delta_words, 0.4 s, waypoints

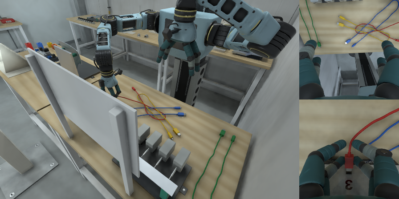R -191 499 624, 1 100 2, 81 0 -59, 9, tips 19 -12 131, 19 13 131, -19 14 132, -19 -14 132. L 100 227 470, 0 100 0, -75 0 66, 112, tips 19 66 131, 19 -66 131, -19 -66 131, -19 66 131. Base. Camera 1360, 1 64 77, 100 -2 0

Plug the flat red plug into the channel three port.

R left 2 near 4 cw 1 close 1t500500500i500500500m500480491r500520491 L right 0 B500500500
